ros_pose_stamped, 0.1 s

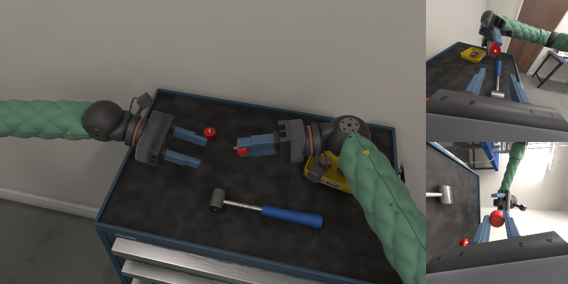R 683 -258 173, -35 92 -17, -26 8 96, 29. L 653 -165 150, 14 -97 -22, -99 -14 0, 50. Camera 177 -386 817, 59 23 -77, 36 -93 0
right_pose: {position: {x: 0.6832, y: -0.2577, z: 0.1728}, orientation: {x: 0.220, y: -0.733, z: -0.642, w: 0.046}}
right_gripper: {position: 0.0293}
left_pose: {position: {x: 0.6529, y: -0.1647, z: 0.1504}, orientation: {x: 0.591, y: -0.511, z: 0.470, w: 0.409}}
left_gripper: {position: 0.0503}

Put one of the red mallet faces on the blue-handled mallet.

right_pose: {position: {x: 0.6909, y: -0.2700, z: 0.1772}, orientation: {x: 0.296, y: -0.739, z: -0.604, w: 0.040}}
right_gripper: {position: 0.0000}
left_pose: {position: {x: 0.6514, y: -0.1714, z: 0.1451}, orientation: {x: 0.616, y: -0.533, z: 0.438, w: 0.381}}
